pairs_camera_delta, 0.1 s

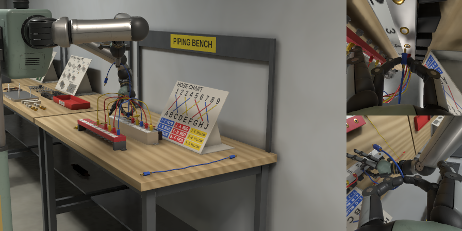R -281 -271 2423, -13 47 87, -11 -88 46, 0, tips 0 -11 129, 23 77 145, 0 5 131, -23 89 140. L -229 -13 2476, 12 90 -42, 94 4 35, 6, tips 0 13 144, 23 -92 138, 0 -11 145, -23 -92 137. Base. Camera 608, 0 -98 -21

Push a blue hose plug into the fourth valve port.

R: position x=+1 y=-4 z=+0 rotation rx=-0.1 ry=+0.0 rz=-0.1 grip=+1 thumb thumb_x=+0 thumb_y=+4 thumb_z=-2 index index_x=+0 index_y=+1 index_z=+0 middle middle_x=+0 middle_y=-7 middle_z=-4 ring ring_x=+0 ring_y=+0 ring_z=-1 | L: position x=-2 y=-3 z=+2 rotation rx=-0.5 ry=-2.3 rz=-6.1 grip=-6 thumb thumb_x=+0 thumb_y=-24 thumb_z=-14 index index_x=+0 index_y=+3 index_z=+2 middle middle_x=+0 middle_y=+35 middle_z=-23 ring ring_x=+0 ring_y=+7 ring_z=+4 | base forward=+0 left=+0 turn_left=+0.0
